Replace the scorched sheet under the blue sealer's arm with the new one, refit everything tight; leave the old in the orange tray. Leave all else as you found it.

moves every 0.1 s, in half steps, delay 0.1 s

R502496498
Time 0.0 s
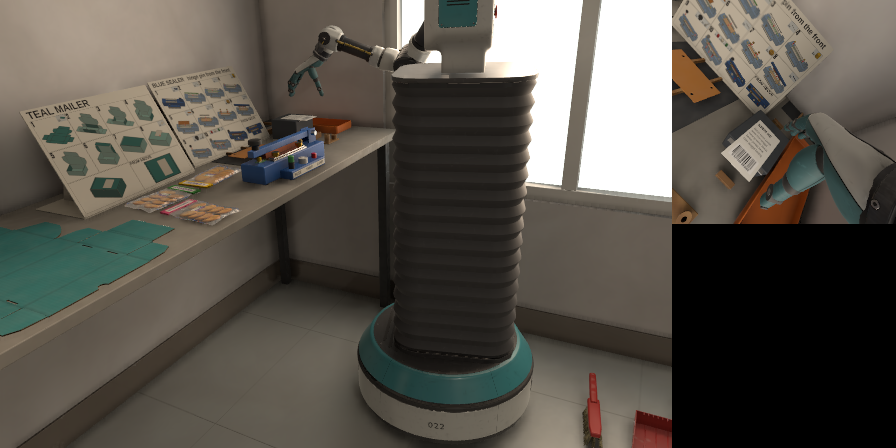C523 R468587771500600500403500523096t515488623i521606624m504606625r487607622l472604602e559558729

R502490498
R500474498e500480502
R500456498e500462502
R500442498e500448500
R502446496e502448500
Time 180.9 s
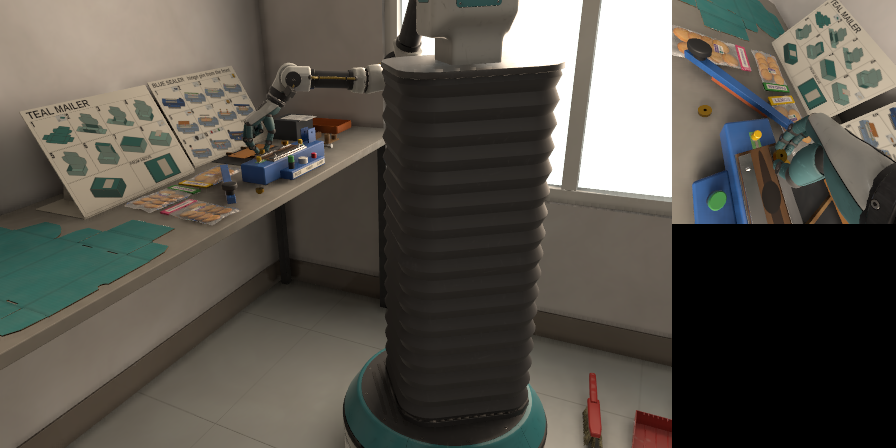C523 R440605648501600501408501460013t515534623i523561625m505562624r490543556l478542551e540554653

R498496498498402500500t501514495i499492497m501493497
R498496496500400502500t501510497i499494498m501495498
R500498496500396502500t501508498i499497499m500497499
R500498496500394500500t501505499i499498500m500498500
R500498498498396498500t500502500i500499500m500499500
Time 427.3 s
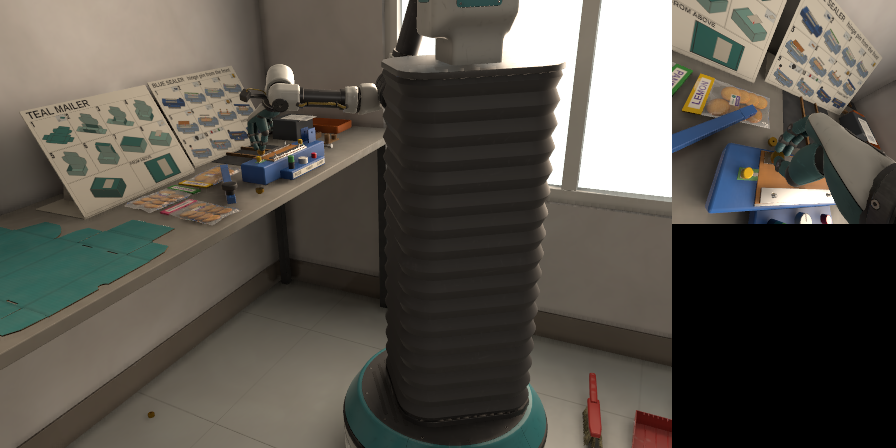C523 R440604648499600499453500588007t516538622i523559624m506560624r490542557l478541551e532563620

R502504498500616496500
R502506496500616498500t500495501i500502500m500502500r500499502l501499503
R502504496500582496500t500490502i500507501m500508501r500498506l500499503
R502504496500502496500t501488502i500508501m500509501r500499505l500499505
R502506496500428498500t501486503l500499503
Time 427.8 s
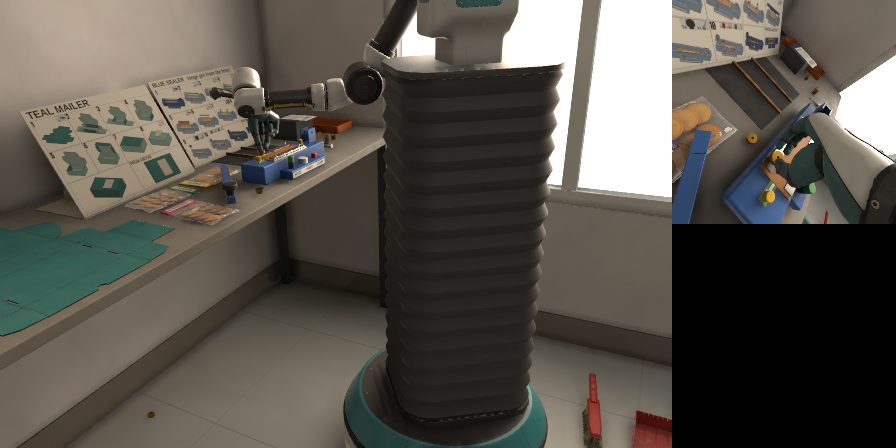C523 R439604648499600500519500598016t514535622i523566625m506566625r490540562l478540555e515557614

R504506496500392498500t502485502r500500502l500500502
R507506495500384498500t501484503r500500502l500500502
R504502496500382498500t500488501r500500502
R500496498500382500500t499500500r500500502
R500496498500382500500t500504500r500500502l501500501
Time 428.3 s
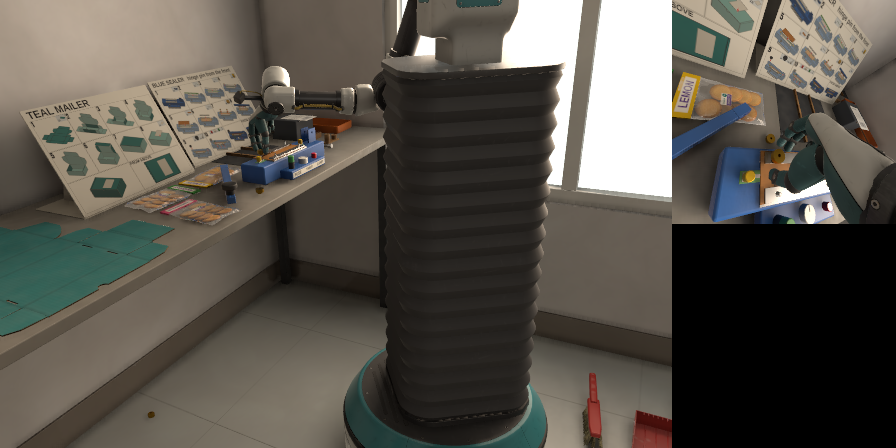C523 R440605648500600500431500572035t515519625i523569625m506569625r490541565l478540558e537564624

R500498498500384500500
R500496498500388500500t500503500
R500496498498390502500l500499501
R500496498498394502500
R500496498498398500500
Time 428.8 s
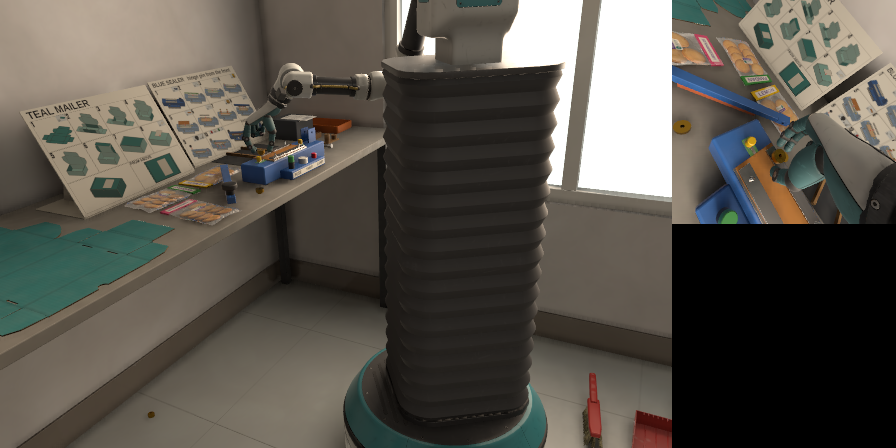C523 R440605648500600501401500486030t515524625i523569625m506569625r490541566l479539559e543557648

R500496498498402500500
R500494498498402500500
R500494498498400500500
R498494498498398500500
R498494498498394500500t500503500i500499500m500499500
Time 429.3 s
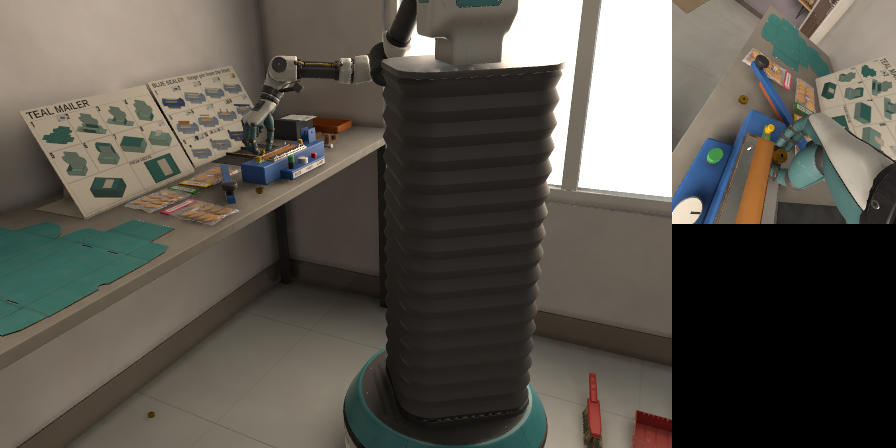C523 R440605648500600501444501417030t515524625i523569625m506569625r490541566l478539560e529549655

R500494498498392500500t501516496i499493498m500493498r500500499l500500499
R500494496496408500500t500506500i500495500m500495500r500499500l501500500
R501492494498480500500t500504500i501496500m500496500
R503492494498554500500t500506498i500498499m500497499
R506494499500596500500t503528488i498488495m500488494r500500498l500501498
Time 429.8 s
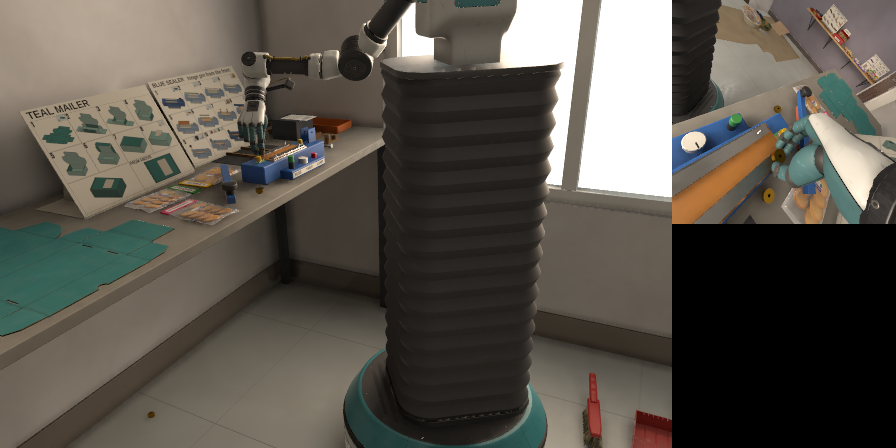C523 R439606648500600501477501403018t515531624i524564625m506563625r490540566l479539560e518546651

R506494499498604502500t506539480i497483493m499483491r500500497l500500497
R505494494498602502500t506534483m499484492
R503494494498598502500i498482493m499483492r500500497l501500497
R501496492500596502500t507528487i498481493r500500497
R503502494500596500500t505522490i499489497m500488495l501501498
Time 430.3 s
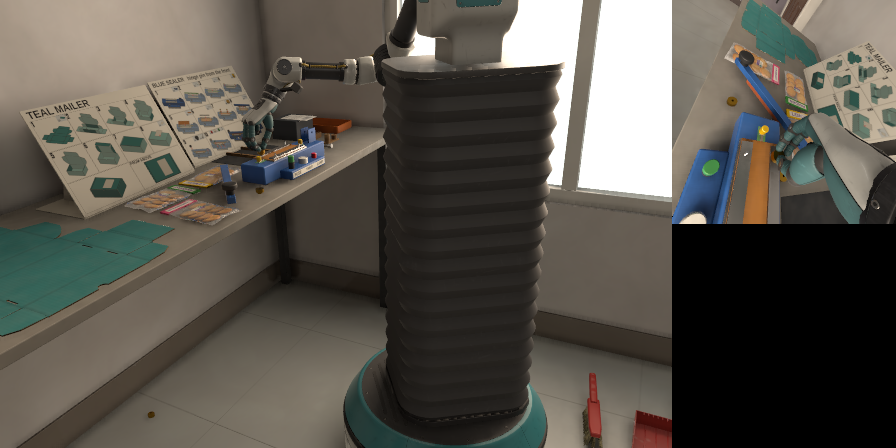C523 R440604648500600500411500454004t514541621i523559623m505560623r490540562l479539555e540553654

R503502494500596500500t504516493i499493498m501491496r500500497l500500498
R502502496500602500500t503510496i500496499m501495498l500500498
R502502496500606500500t502504499i500499500m501498499r500501497l500500498
R502502496500612500500t501499500i500502501m501500500l500501498
R500502496500614498500t501497501i500503501m500501500
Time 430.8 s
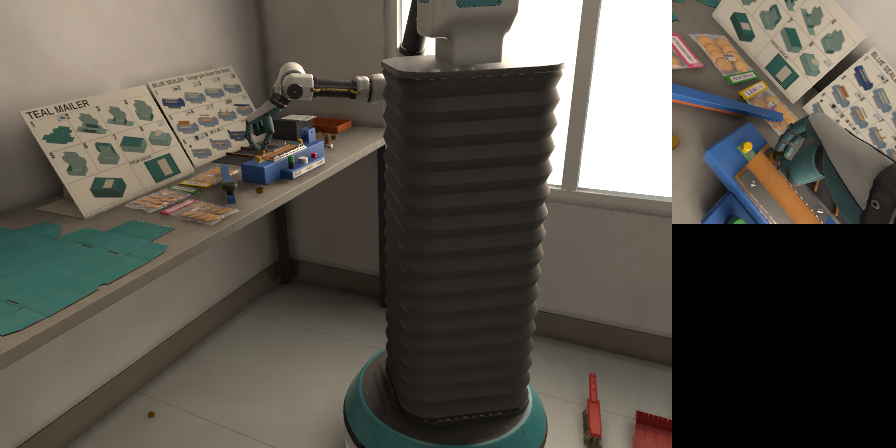C523 R440604648499600500408499539004t515541622i523559624m506560624r491540558l479540552e543563635

R498504496500616498500t501495501r499501499l500501499
R498504496500616496500i500504501m500502500r499502500l500501500
R500504496500616496500t501498501i500501501m500500501l500500501
R500504496502614496500t501501500i500499500m500499500l500500501
R498504496502614498500t501499501i500499500m500499500r500500502l500500502
